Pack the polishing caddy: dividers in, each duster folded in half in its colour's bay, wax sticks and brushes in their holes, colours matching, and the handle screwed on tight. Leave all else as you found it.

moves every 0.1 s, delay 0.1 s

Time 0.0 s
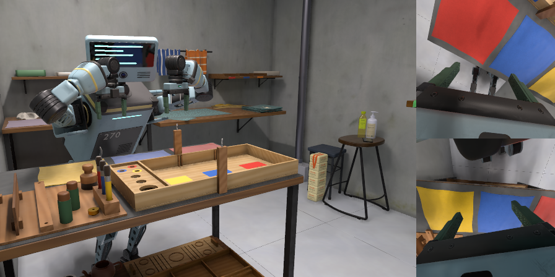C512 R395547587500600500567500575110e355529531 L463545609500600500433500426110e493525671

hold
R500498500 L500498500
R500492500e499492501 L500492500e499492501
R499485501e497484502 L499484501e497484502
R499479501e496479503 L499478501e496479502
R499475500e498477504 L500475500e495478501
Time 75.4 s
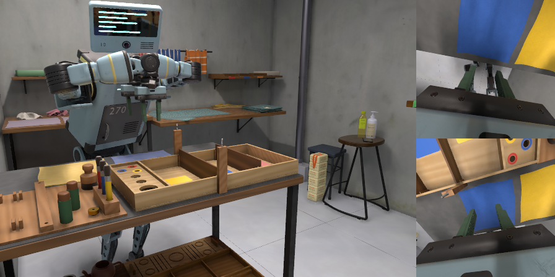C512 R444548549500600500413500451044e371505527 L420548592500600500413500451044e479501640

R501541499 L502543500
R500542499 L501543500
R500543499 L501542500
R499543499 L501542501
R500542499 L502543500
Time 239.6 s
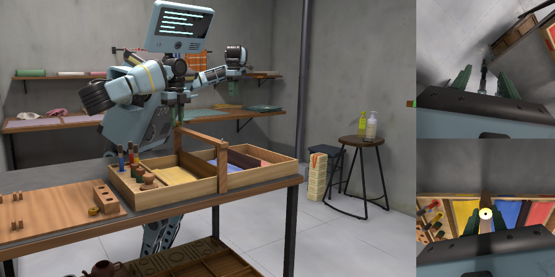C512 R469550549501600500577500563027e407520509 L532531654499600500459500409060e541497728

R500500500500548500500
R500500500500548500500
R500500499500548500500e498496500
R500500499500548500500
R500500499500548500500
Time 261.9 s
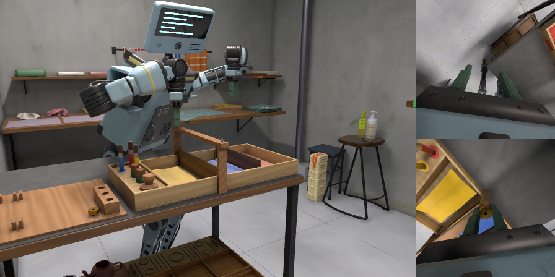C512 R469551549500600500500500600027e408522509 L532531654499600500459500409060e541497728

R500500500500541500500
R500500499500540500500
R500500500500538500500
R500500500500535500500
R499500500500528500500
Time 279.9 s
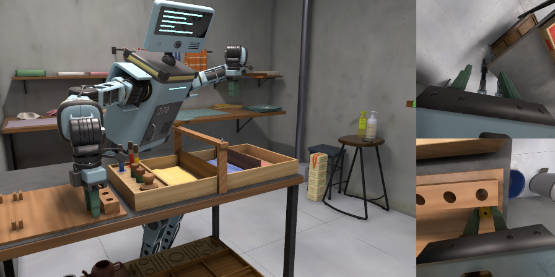C512 R424590440501600500563500423028e395523511 L532531654499600500459500409060e541496728

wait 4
R500490500500498500500
R500478500500495500500
R499466500500491500500
R500458501500489500500
R502454501500488501500
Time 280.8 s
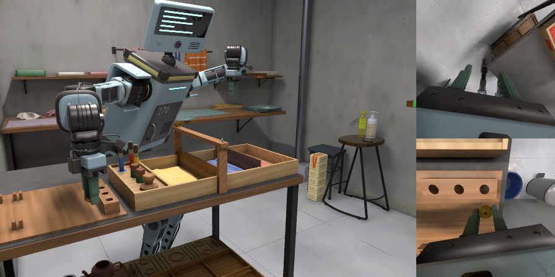C512 R423579440501600500571499429027e394521511 L532531654499600500459500409060e541496728

R504453501500487501500
R510455503500486500500
R516460506500484500500
R523468510500483500500
R528475513500483500500
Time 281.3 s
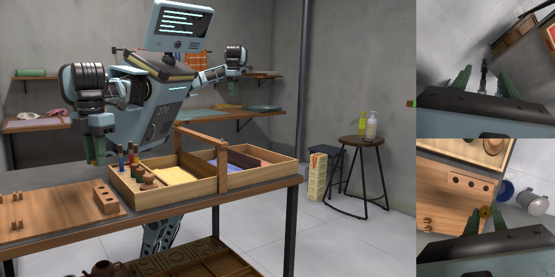C512 R429555442501600500587499451027e396517510 L532531654500600500459500409060e541496728

R532483515500482500500
R534489516500482500500
R537492517500483500500e512498497
R538493517500483500500e515497497
R537494517500482500500e516498497
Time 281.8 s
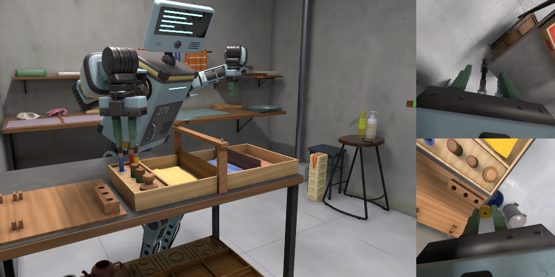C512 R447547451500600500599499483027e402516509 L532531654500600500459500409060e541496728

R537495518501482500500
R537494518500483500500
R537494517500483500500
R537494517500482500500
R537494517500482500500
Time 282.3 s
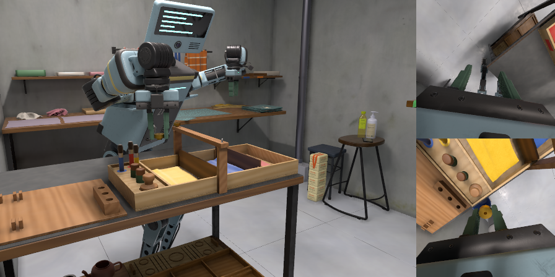C512 R468544461500600500599500517027e412516508 L532531654500600500459500409060e541496728

R537494516500483500500
R537494516500483500500
R538494516500482500500e527490503
R538494516500482500500e526487505
R538492516500483499500e527487506
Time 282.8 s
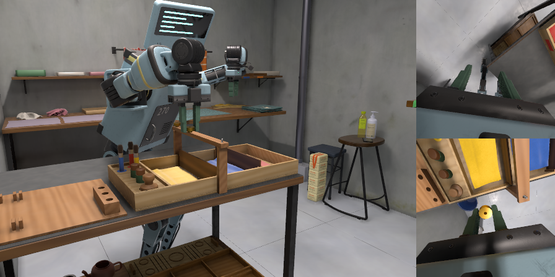C512 R488540470500600500587500549027e426513510 L532531654499600500459500409060e541497728

R538492517500483499500e530488507
R537495517500483500500e532491509
R535497516500483500500
R523506510500486500500
R510514504500490500500
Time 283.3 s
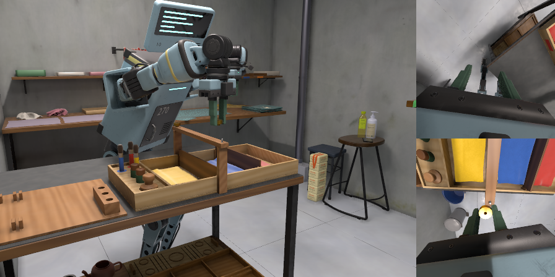C512 R508538479500600500567500574027e443508514 L532531654500600500459500409060e541496728

R502511501
R500503500500499499500
hold
R500500500500500500500
R500501500
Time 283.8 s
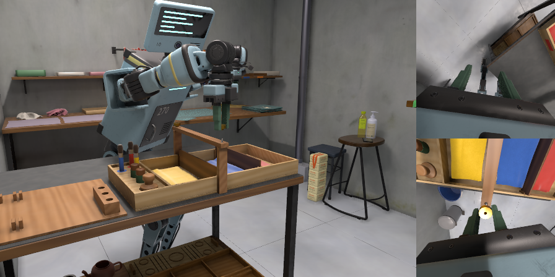C512 R509541480501600500562499578027e444509515 L532531654499600500459500409060e541497728

R500502500
R501503500
R501506501
R501508501
R500509500
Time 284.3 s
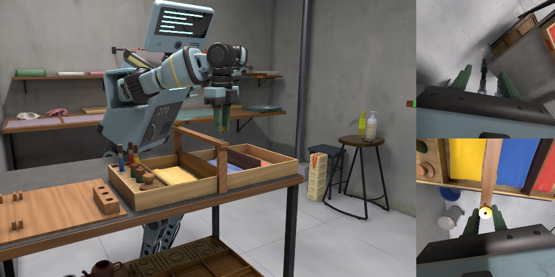C512 R509544480500600500562500578027e444510515 L532531654499600500459500409060e541497728

R500508500
R500506500
R500505500
hold
hold
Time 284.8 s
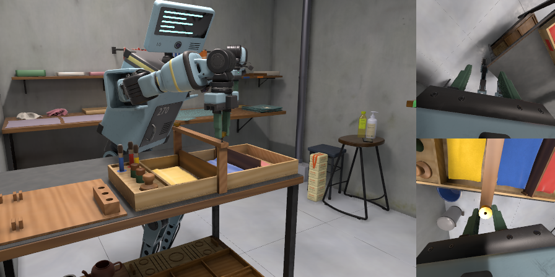C512 R509547480500600500562499578027e443512514 L532531654499600500459500409060e541497728

hold
R500500500
R500502500
R500503500
R500503500
R500503500
R500503500
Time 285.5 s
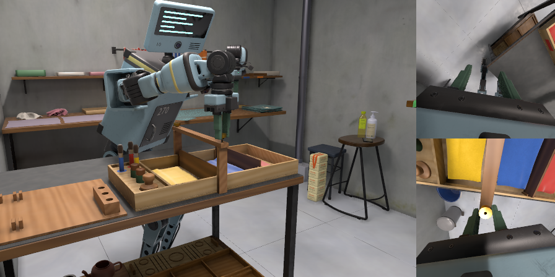C512 R509548480500600500562499578027e443513514 L532531654499600500459500409060e541497728

hold
hold
hold
R500500501
R500501501
R500502500
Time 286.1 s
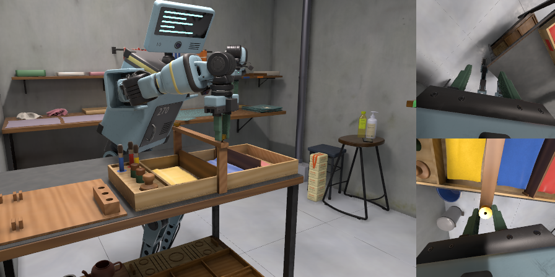C512 R509549480501600500562499578027e443513514 L532531654499600500459500409060e541497728

R500503500
R500503501
R500502501
R500502501
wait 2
R500502501500509500500
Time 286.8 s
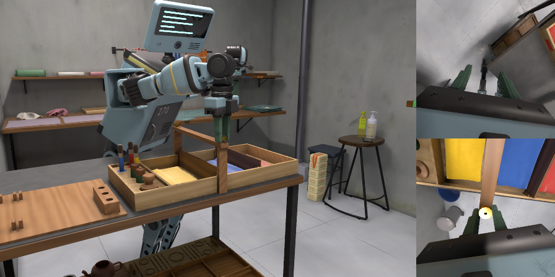C512 R510550480501600500562499578028e442514514 L532531654500600500459500409060e541497728

R500501501500519500500
R500502501501529501500
R500502501501538501500
R500501501500544500500
R500501501500547500500
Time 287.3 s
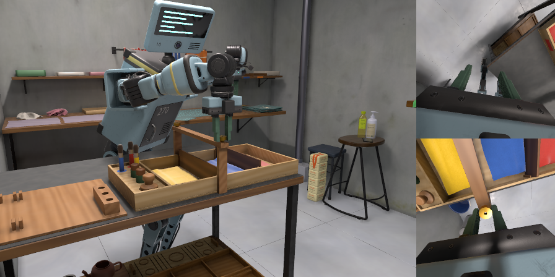C512 R510550480500600500592500539028e443514514 L532531654499600500459500409060e541497728

R500501501500548500500
R500501501500548500500
R501501501501548500500
R501501501501548500500
R501501500500549500500
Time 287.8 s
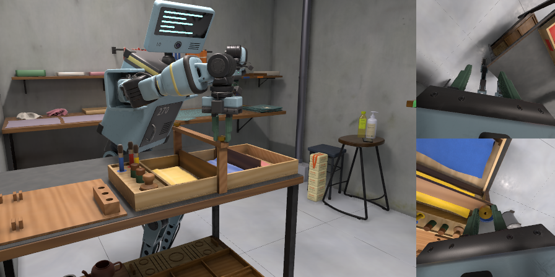C512 R509550480500600500588500452028e443515514 L531531654500600500459500409060e541497728

R501501500500549500500
R501500500500548500500
R501500500500548500500
R501500500500548500500
R501500500500548500500
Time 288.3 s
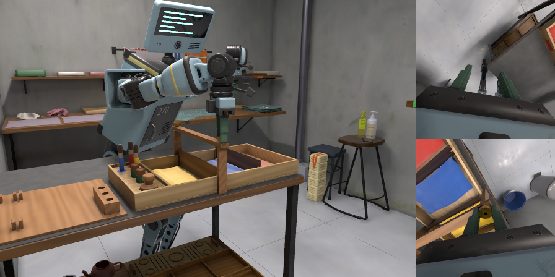C512 R509550480500600500515500401028e443516514 L531531654500600500459500409060e541497728

R501500500500548499500
R501500500500548499500
R500500500500548500500
R500500500500548500500
R500500500500548500500
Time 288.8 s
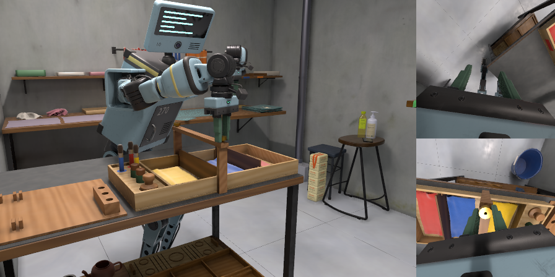C512 R509550480500600500431500428027e443517514 L532531654500600500459500409060e541497728

R500500499500548500500
R500500499500548500500e500498500
R500500499500548500500
R500500500500548500500
R500500500500548500500
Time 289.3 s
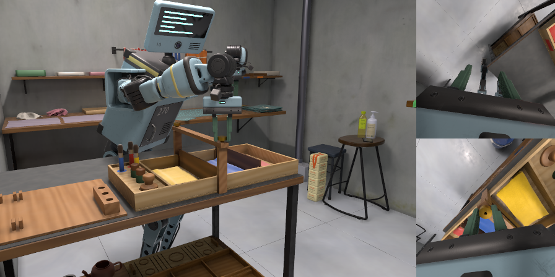C512 R509550480500600500401500511027e444517514 L532531655499600500459500409060e541497728

R500500500500547500500
R500500500500547500500
R500500500500548499500
R500500500500548499500
R500500500501545500500
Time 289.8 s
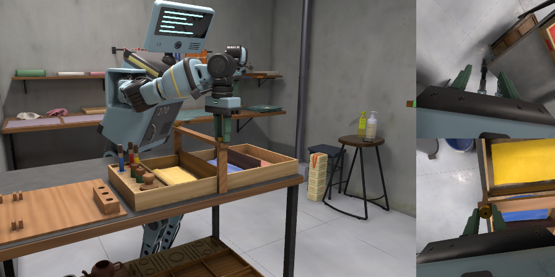C512 R509550480500600500447500585028e444518514 L532531654499600500459500409060e541497728

R500500500501541500500
R500500500500533500500
R500500500500524500500
R500500500500513500500
hold
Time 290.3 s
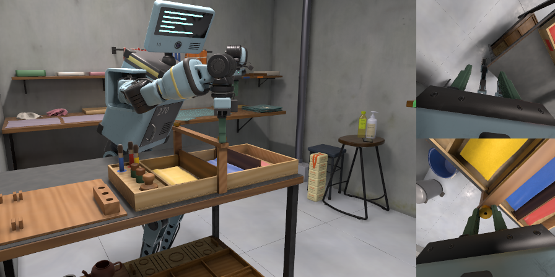C512 R509550480500600500506500600027e444519514 L532531654499600500459500409060e541497728

hold
R500500500500500500514
R500500500500500500510
hold
hold
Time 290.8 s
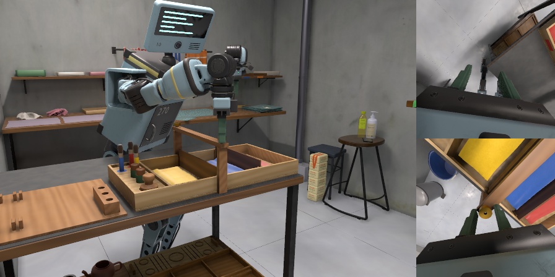C512 R509550480500600500508500600037e444519514 L532531654499600500459500409060e541497728

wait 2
R500500501500490500500
R500500501500479500500
R500500500500468500500
R500500500500459500500
R500499500500454500500
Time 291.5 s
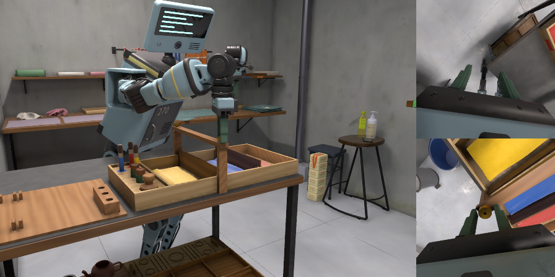C512 R509550480500600500478500598037e444519514 L532531654499600500459500409060e541497728

R500499499500450500500
R500500499500449500500
R500500500500448500500
R500500500499448500500
R500500500500448499500
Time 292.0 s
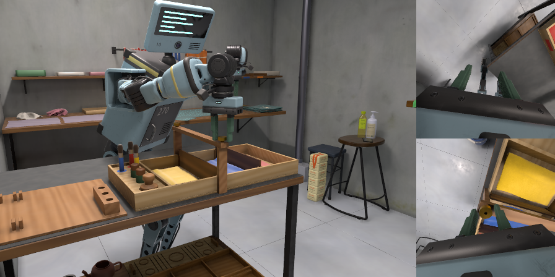C512 R509550480500600500408500540037e444517514 L532531654499600500459500409060e541497728

R500500500500448500500
R500500500500449500500
R500500500500449500500
R500500500500448500500
R500500500500448500500
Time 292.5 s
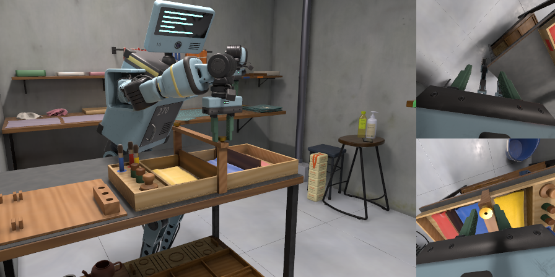C512 R509550480500600500416500446037e444516514 L532531654499600500459500409060e541497728

R500501500500448500500
R500501500500448499500
R500500500500448499500
R500499500500448500500
R500499500499449500500
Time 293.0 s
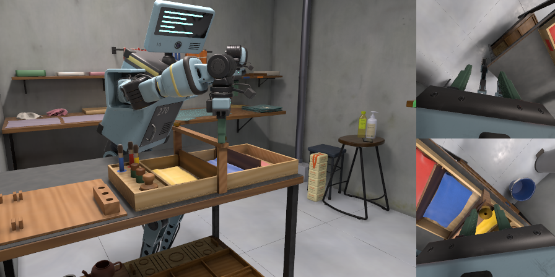C512 R510550480501600500499500400037e443516514 L532531654499600500459500409060e541497728

R501500500500449500500
R500500500500448500500
R500500500500448500500
R500500500500448500500
R500500500500448500500
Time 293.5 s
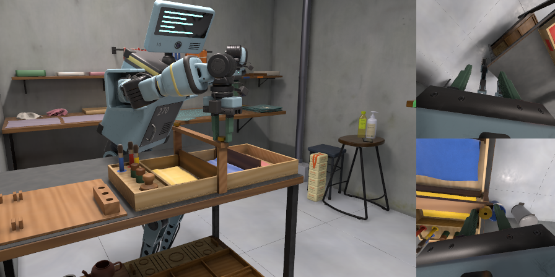C512 R510550480501600500583500444037e443515514 L532531654499600500459500409060e541497728

R500500500500448500500
R500500500500449500500
R500500501500449500500
R500500501500451500500
R500500500500456500500
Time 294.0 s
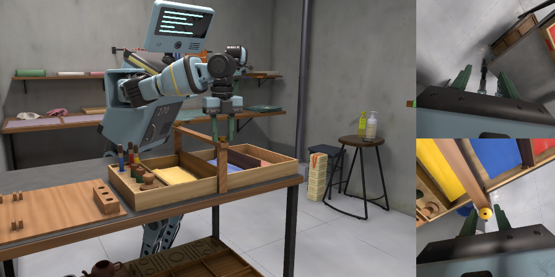C512 R510550480500600500593500538037e443515514 L532531654499600500459500409060e541497728

R500500500500465500500
R500500500500474500500
R500500500500486500500
hold
hold
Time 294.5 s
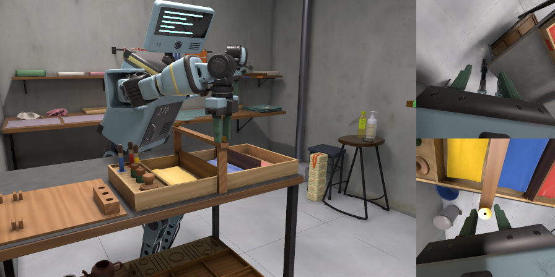C512 R510550480500600501557499582037e443514514 L532531654499600500459500409060e541497728

R500500500500500500496
hold
R500501500500500500496
hold
R500500500500500500496
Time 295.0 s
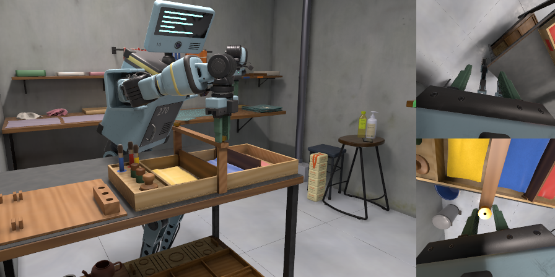C512 R510550480500600501556499583031e443514514 L532531654499600500459500409060e541497728

hold
R501500501500500500496
hold
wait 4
R501500501500509500500
R501500501500520500500
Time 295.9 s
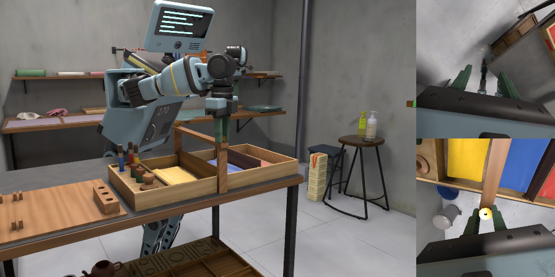C512 R509551480500600501558500582026e443514514 L531531654500600500459500409060e541497728

R501500500500530500500
R501499500500538500500
R501499500500544500500
R501499500500547500500
R501499500500549500500
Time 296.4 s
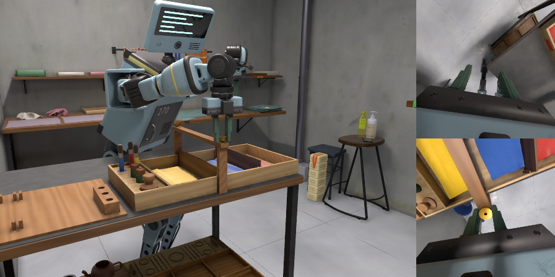C512 R509551480500600501596500528026e443515514 L531531654500600500459500409060e541497728

R501500500500549500500
R500499500500549500500e498498500
R500499500500549500500
R500499500500549500500
R501499500500549500500
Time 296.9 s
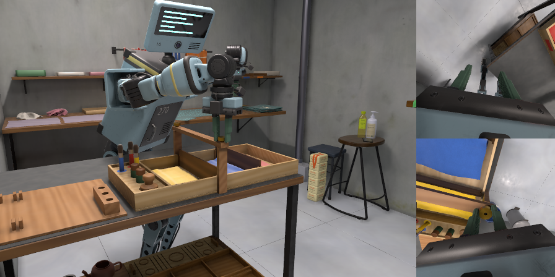C512 R510551480500600500580500440026e443515514 L532531654500600500459500409060e541496728

R501499500500549500500
R500499500500548500500
R500499500500548500500
R500499500500548500500
R500499500500548500500
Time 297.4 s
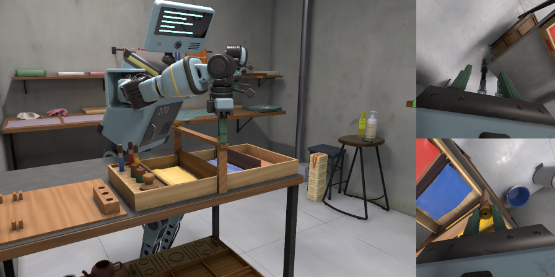C512 R510551480500600500501500400026e443516514 L532531654499600500459500409060e541496728

R500499500500549500500
R500499500500549500500
R500499501500548500500
R500499501500548500500
R500499501500549500500
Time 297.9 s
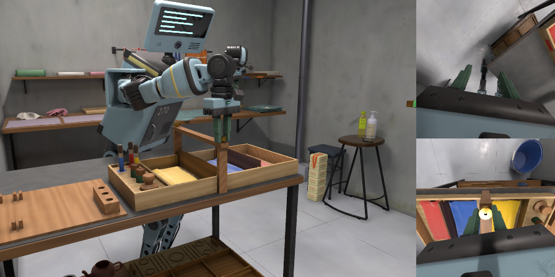C512 R509551479500600500421500439026e443517514 L532531654499600500459500409060e541496728

R500499501500549500500
R500499501501548500500
R500499501501548500500
R500499501500548500500
R500499501500548500500
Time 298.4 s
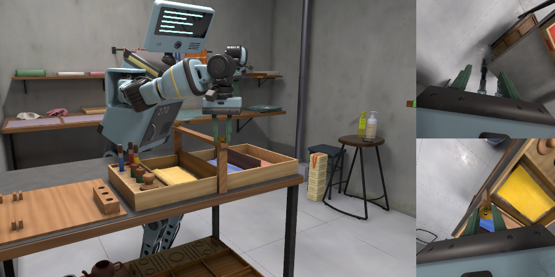C512 R509551480500600500404500527026e444518514 L532531654499600500459500409060e541496728

R500499501500549500500
R500499501500549500500e500498499
R500498501500548500500
R500498501500545500500
R500498500500541500500
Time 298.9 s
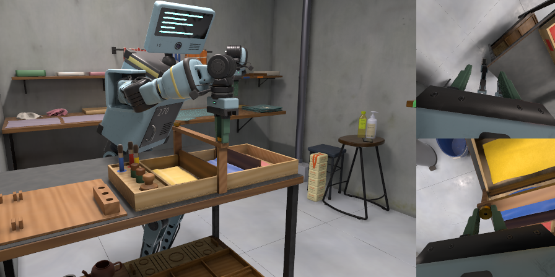C512 R509551480500600500462500593026e444518514 L532531654499600500459500409060e541497728

R500498501500533499500
R500498501500525499500
R500499501501513500500
R500499501501504500500
hold
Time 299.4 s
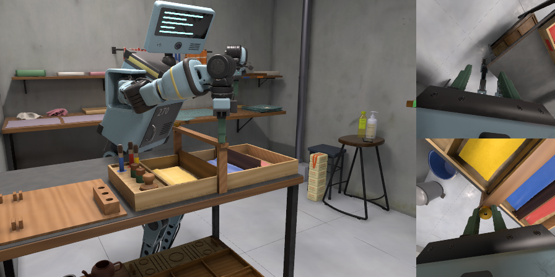C512 R509551480500600500507500600026e444519514 L532531654500600500459500409060e541497728

R500499501500500500500
hold
R500499501500500500515
R500499501500500500511
R500499500
hold
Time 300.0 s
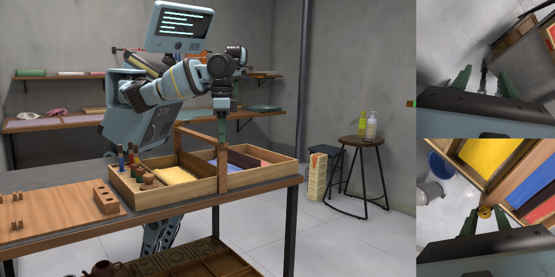C512 R509550480500600500508500600037e444519514 L532531655499600500459500409060e541497728

hold
hold
hold
R500500500500490500500
R500500500500478500500
R500500500500468500500
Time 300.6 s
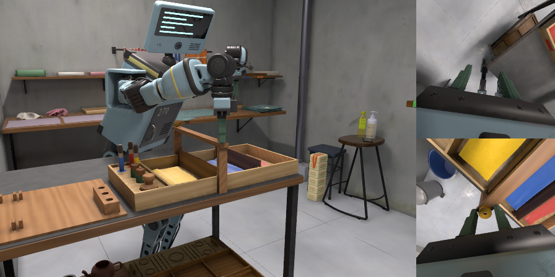C512 R509550480500600500502500600037e444519514 L532531654499600500459500409060e541497728

R500500500500460500500
R500500500500454500500
R500500500499450500500
R500500500499448500500
R501499500500448500500
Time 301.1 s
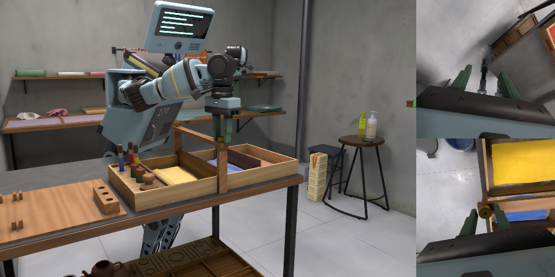C512 R509550480500600500431500572037e444518514 L532531654499600500459500409060e541497728

R501500500500448500500
R500500500500448500500
R499500500500449500500
R500500500500449500500
R500500500500448500500
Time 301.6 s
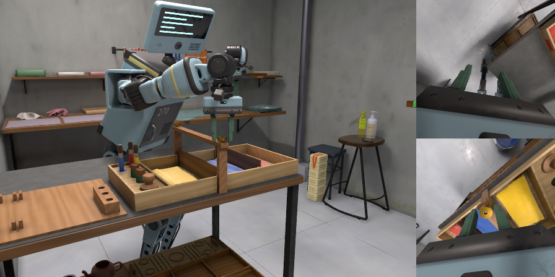C512 R509550480500600500402500483037e443517514 L532531654499600500459500409060e541497728

R501500500500448500500
R500500500500448500500
R500500500500448500500
R500500500500448499500
R500500500500449499500
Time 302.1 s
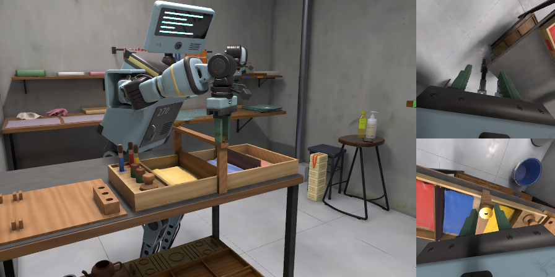C512 R510550480500600500461500408037e443516514 L532531654499600500459500409060e541497728

R500500500500449500500
R500500500500448500500
R500500500500448500500
R500500500499448500500
R500500500500448500500
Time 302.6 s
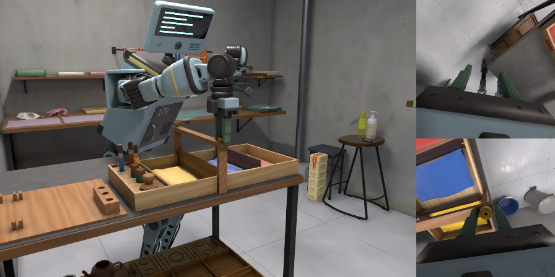C512 R510550480501600500555500416037e443515514 L532531654499600500459500409060e541497728

R500500500500449500500
R500500500500449500500
R500500500500448500500
R500500500500448500500
R500500500500449500500
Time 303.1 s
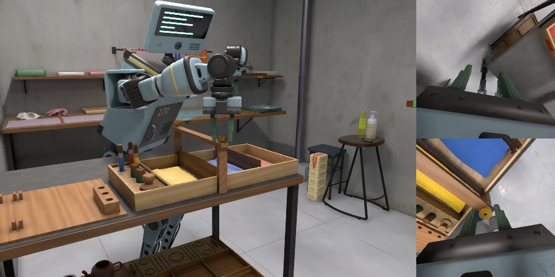C512 R510550480500600500600500499037e443515514 L532531654499600500459500409060e541497728

R500499499500452500500
R500499500500456500500
R500500501500464500500
R500500500500474500500
R500500500500486500500
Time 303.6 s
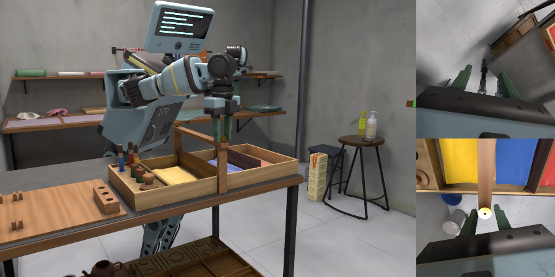C512 R510550480500600501566499575037e443514514 L532531654499600500459500409060e541497728

hold
hold
R500500500500500500496
hold
R499500499
